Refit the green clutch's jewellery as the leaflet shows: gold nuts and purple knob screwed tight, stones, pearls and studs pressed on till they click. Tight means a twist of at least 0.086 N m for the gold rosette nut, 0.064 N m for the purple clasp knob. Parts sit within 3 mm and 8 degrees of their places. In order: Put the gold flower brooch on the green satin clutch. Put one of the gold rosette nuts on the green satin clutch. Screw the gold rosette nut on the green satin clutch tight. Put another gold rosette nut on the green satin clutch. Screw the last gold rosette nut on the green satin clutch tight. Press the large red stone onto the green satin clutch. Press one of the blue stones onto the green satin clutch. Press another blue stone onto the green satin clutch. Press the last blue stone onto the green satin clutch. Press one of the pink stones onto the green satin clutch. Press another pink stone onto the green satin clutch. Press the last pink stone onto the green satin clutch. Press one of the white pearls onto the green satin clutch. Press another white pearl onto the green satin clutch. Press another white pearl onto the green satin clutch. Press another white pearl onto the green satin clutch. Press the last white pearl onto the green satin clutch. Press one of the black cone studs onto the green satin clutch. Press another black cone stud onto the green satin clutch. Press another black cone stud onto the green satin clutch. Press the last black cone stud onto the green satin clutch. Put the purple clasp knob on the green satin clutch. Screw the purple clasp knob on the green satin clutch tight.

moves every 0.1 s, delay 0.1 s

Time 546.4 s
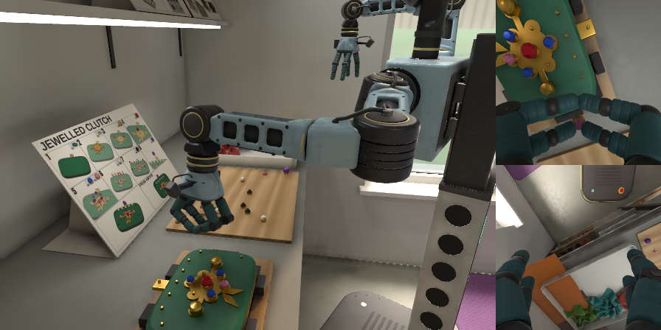C522 R588540577500600499438499422112t519434631i519566631m481566631r481434631e664482566 L475596393493599488417500555000t519506608i519493608m481490610r481511610e550542371

L499500446499506501500e511503497
L498503447499506501500e509503498
L498506451499506501500e505503499
Re500503501 L498509457499505501500
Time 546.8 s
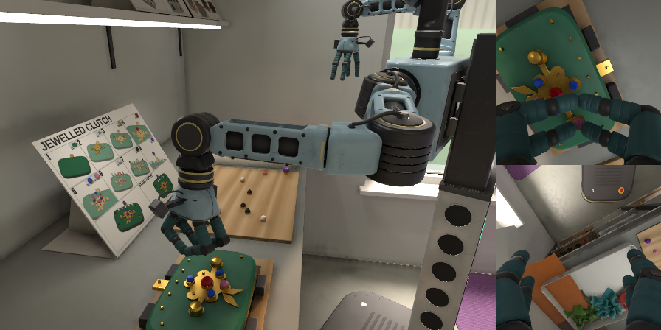C522 R588540577500600499438499422112t519434631i519566631m481566631r481434631e664482566 L474597375492599489421500561000t519506608i519493608m481490610r481511610e554543370

L499513468e500502500
L500517479499502500500
L501518489
L501516495
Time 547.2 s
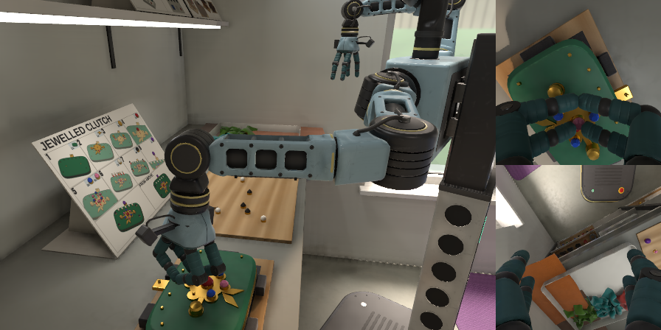C522 R588540577500600499438499422112t519434631i519566631m481566631r481434631e664482566 L473601363491599489424500565000t519506608i519493608m481490610r481511610e554544370

L501511499
hold
hold
hold
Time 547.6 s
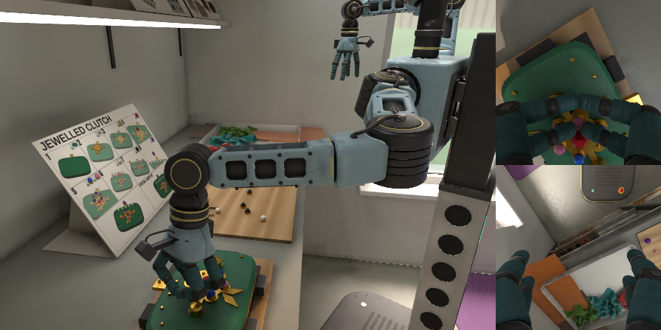C522 R588540577500600499438499422112t519434631i519566631m481566631r481434631e664482566 L473605362492599489424501565000t519506608i519493608m481490610r481511610e554543370

hold
hold
hold
L502498501
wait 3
L500500500
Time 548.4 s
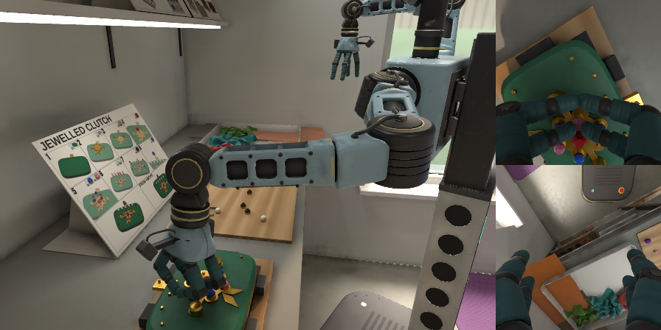C522 R588540577500600499438499422112t519434631i519566631m481566631r481434631e664482566 L473605362491599488424501565000t519506608i519493608m481490610r481511610e554543370

L499501500
L499503500
L500503500
L501503500
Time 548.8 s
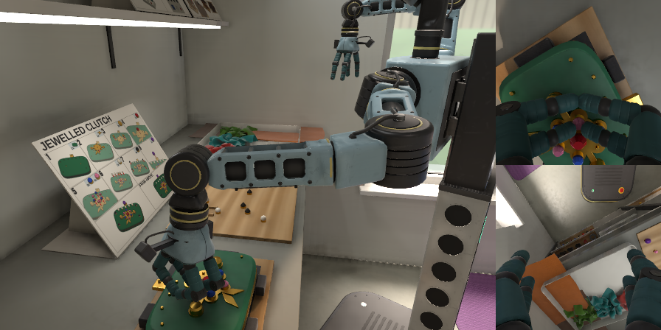C522 R588540577500600499438499422112t519434631i519566631m481566631r481434631e664482566 L473606362491599489424501565000t519506608i519493608m481490610r481511610e554543370

L501502500
hold
L501500501
hold
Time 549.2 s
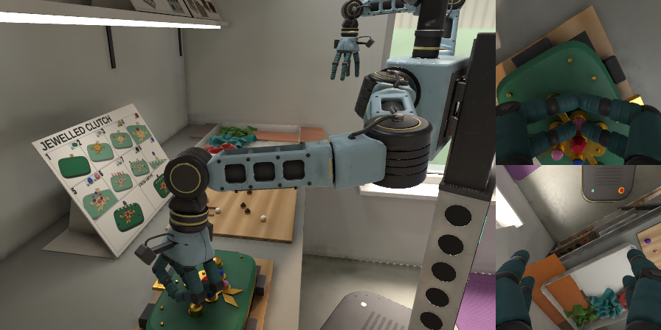C522 R588540577500600499438499422112t519434631i519566631m481566631r481434631e664482566 L473607362491599489424501565000t519506608i519493608m481490610r481511610e553543370

hold
hold
L501501500t500498499i500503498m500506496r500494496
L501502499m500507496
L501504500
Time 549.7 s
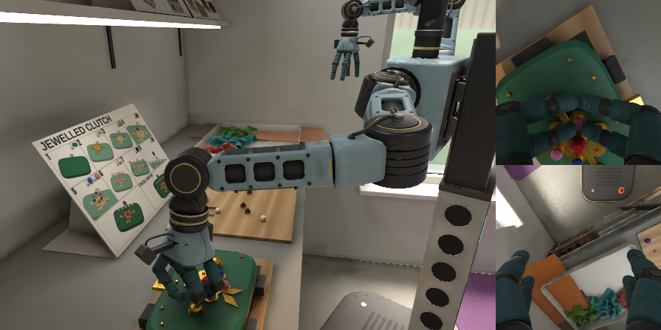C522 R588540577500600499438499422112t519434631i519566631m481566631r481434631e664482566 L473607362491599488424501565000t519506608i519493608m481490610r481511610e553543370

L501504500i500503498
L501505500r500493496
L501505500
Lr500493496
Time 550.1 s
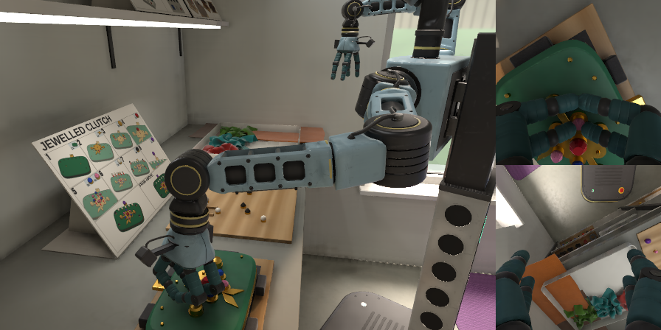C522 R589540578499600499438499422112t519434631i519566631m481566631r481434631e664482566 L473608362491599489424501565000t519506608i519494608m481490609r481511609e553543370

Lm500507496
hold
Lm500507496
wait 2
L501502500
L501501500
L501499500
L501497500
L501495500
L501494500
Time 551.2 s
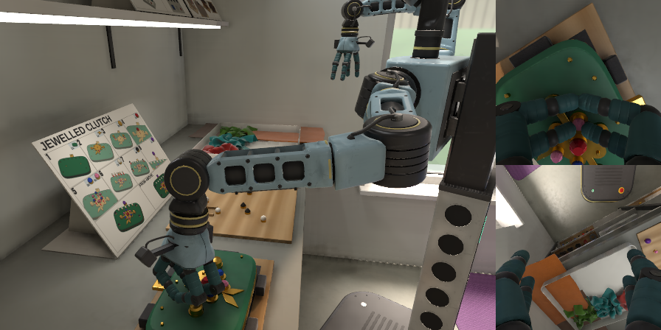C522 R588540577500600499438499422112t519434631i519566631m481566631r481434631e664482566 L473608362492599489424501565000t519506608i519494608m481490609r481511609e553543370

hold
hold
L501499500t500499499i500502499m500503498r500497498
Lt500498499i500503498m500502499r500498499
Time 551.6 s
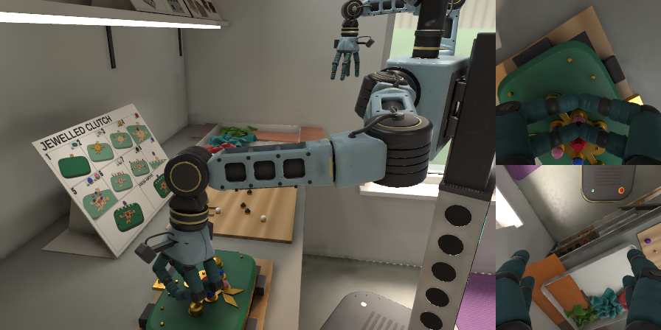C522 R588540577500600499438499422112t519434631i519566631m481566631r481434631e664482566 L473606362491599488424501565000t519506608i519494608m481494607r481507607e553543370

Lt500497499i500504498m500503499r500497499
Lm500503498r500497498
L501497500t500499499i500503498m500502499r500498499
L501494500t500505500i500497500m500496500r500504500
L501489501t500511501i500490501m500489502r500510502
L502484505t500512501i500488502m500487502r500512502e503502499
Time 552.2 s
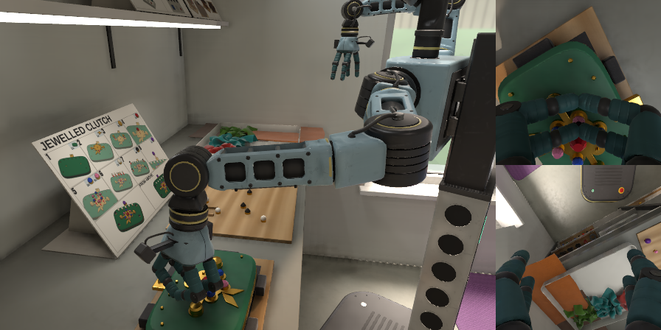C522 R588540577500600499438499422112t519434631i519566631m481566631r481434631e664482566 L473606362491599488424501565000t519507608i519493608m481494607r481508608e553543370

L504482514500501500500i500490501m500490501r500509501
L507481527500503500500
L509483541500507500500
L512486555500513500500e506500499
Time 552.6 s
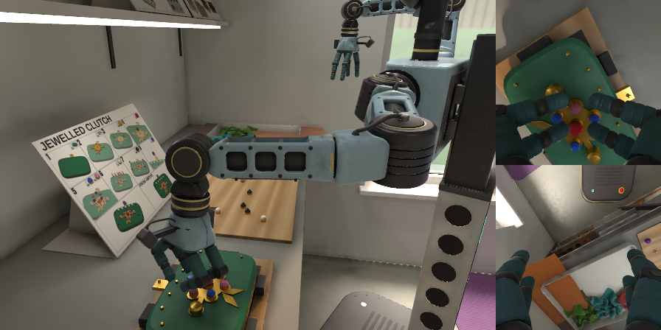C522 R588540577500600499438499422112t519434631i519566631m481566631r481434631e664483566 L473601366491599488425501566020t519519609i519482609m481482609r481518609e555543369

L514490564500518500500e505501499
L514492569501521500500e501501500
L514494571501522499500e495500501
L514496571501523499500e490499502
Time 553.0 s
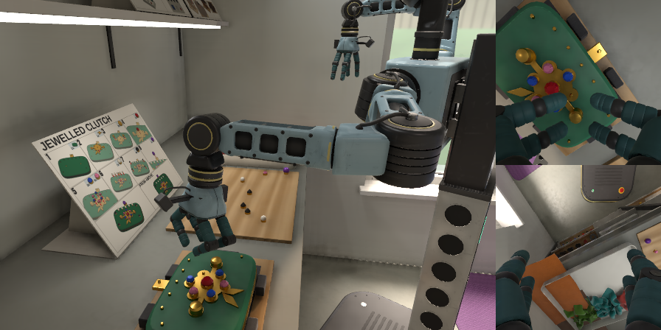C522 R588540577500600499438499422112t519434631i519566631m481566631r481434631e664483566 L477597384489599489436501577022t519519609i519481609m481481609r481519609e557543369

L515499572501523499500e485499504
L516500572501523499500e481498505
L517499573501523500500e477497507
L519500573501523499500e472496509
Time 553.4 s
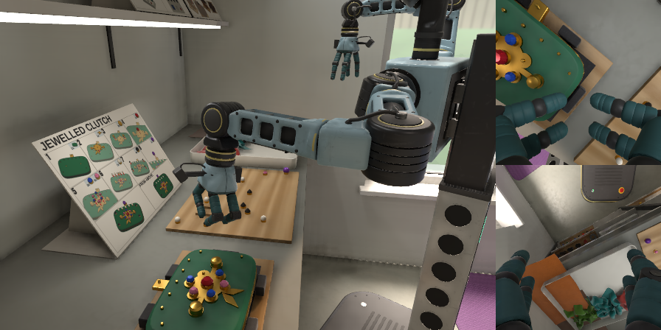C522 R588540577500600499438499422112t519434631i519566631m481566631r481434631e664483566 L481596407487599492458501591022t519519609i519481609m481481609r481519609e553543370

L519501572501523499500e468496512
L517503572501523499500e462495516
L516504573501523500500
L517505573501523500500
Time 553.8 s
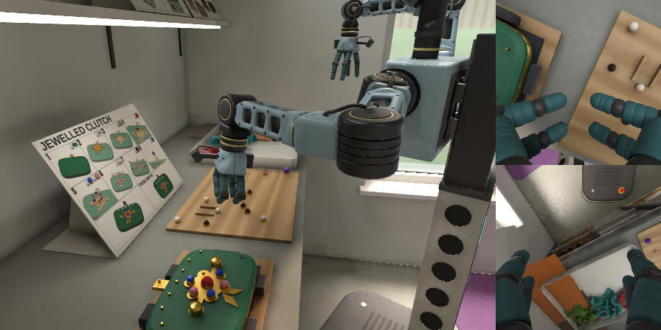C522 R588540577500600499438499422112t519434631i519566631m481566631r481434631e664483566 L486596430486599496482502598022t519519609i519481609m481481609r481519609e543541374

L518504573501523500500
L519505572501523499500
L520505572502523499500
L520507572501523499500
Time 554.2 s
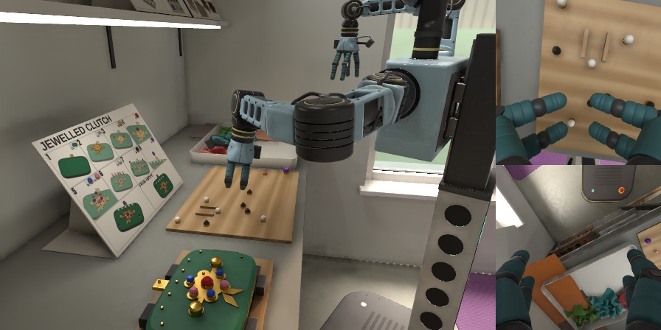C522 R588540578500600500438499422112t519434631i519566631m481566631r481434631e664483566 L491598454485599499507502600022t519519609i519481609m481481609r481519609e527538383

L521506572501523500500
L521506573501523500500
L521506573502523500500e466495563
L520507573502523500500e471495565
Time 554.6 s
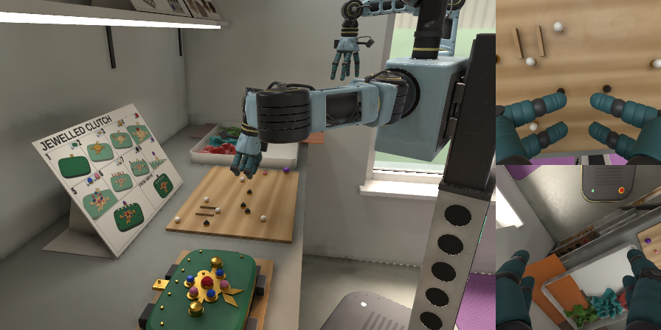C522 R588540578500600500438499422112t519434631i519566631m481566631r481434631e664483566 L497600477486599503532502595022t519519609i519481609m481481609r481519609e513537400

L519509572501523500500e476496568
L519511572501523500500e482500571
L520513571501523500500e488503570
L521516570502523500500e494506569
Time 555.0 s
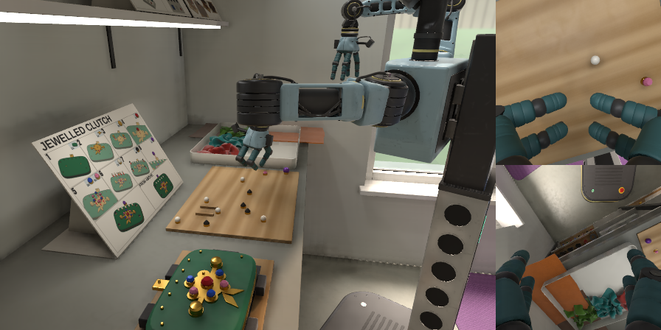C522 R588540578500600500438499422112t519434631i519566631m481566631r481434631e664483566 L503603500488599506555502584022t519519609i519481609m481481609r481519609e504535422

L521518564502521500500
L518521555502518500500
L514522541502513500500
L509522527
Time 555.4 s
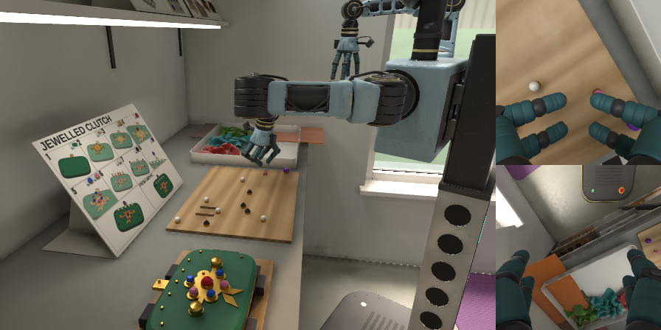C522 R588540578500600499438499422112t519434631i519566631m481566631r481434631e664483566 L509609521490599509573501569022t519519609i519481609m481481609r481519609e503538442

L505517515
hold
L501504502
hold
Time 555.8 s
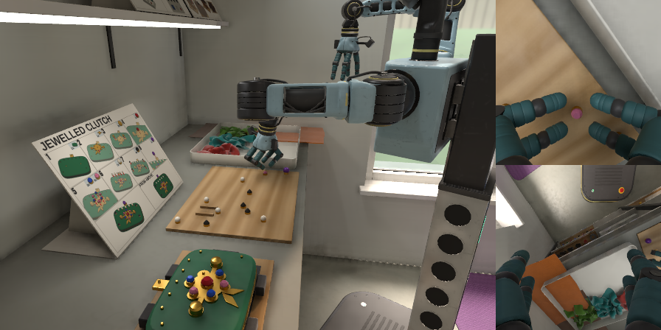C522 R589540578500600499438499422112t519434631i519566631m481566631r481434631e664483566 L511615529491599511577500564022t519519609i519481609m481481609r481519609e504541450

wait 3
L500500499
hold
L500500498
hold
hold
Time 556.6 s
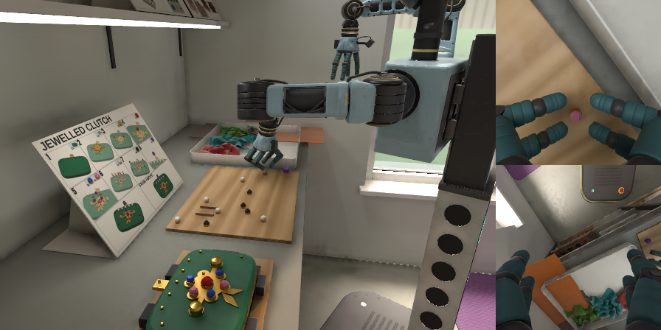C522 R589540578500600499438499422112t519434631i519566631m481566631r481434631e664483566 L511615529491599511577500564022t519519609i519481609m481481609r481519609e504541450

hold
L499502500
L498503500
L498506500
L498507500
